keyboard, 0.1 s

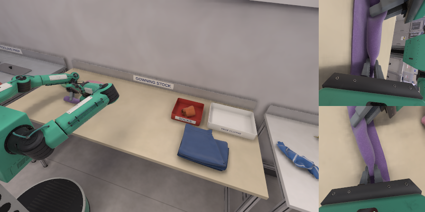R -536 878 1095, -25 92 29, 31 -21 93, 13. L -668 875 1122, 10 57 -82, -19 -80 -57, 12. Base. Camera 901, 4 62 78, 100 -7 0

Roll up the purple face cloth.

R> x3 L> x3
